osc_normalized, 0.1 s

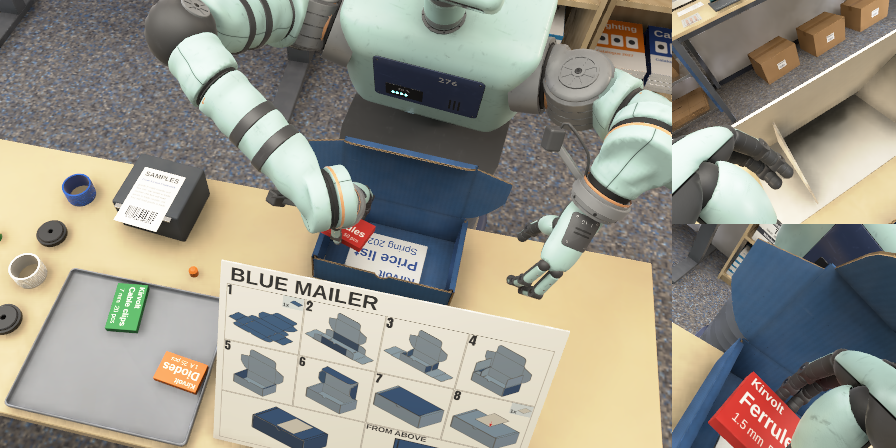R 431 -44 898, 7 -1 -100, -98 21 -7, 45, tips 13 10 104, 18 67 105, 4 68 105. L 487 201 1034, -18 -39 -90, -97 -8 23, 47, tips 13 -9 104, 17 -69 106, 3 -69 105. Base. Camera 938 103 1717, -52 -17 -84, -33 94 2

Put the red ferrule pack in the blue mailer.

[-0.033, 0.104, -0.014, -0.002, 0.010, 0.051, 0.26, 0.000, 0.000, 0.000, 0.000, 0.000, 0.000, 0.000, 0.000, 0.000, 0.000, 0.000, 0.000, 0.000, 0.000, 0.000, -0.17, 0.000, 0.000, 0.000, 0.000, 0.000, 0.000, 0.000, 0.000, 0.000, 0.000, 0.000, 0.000]
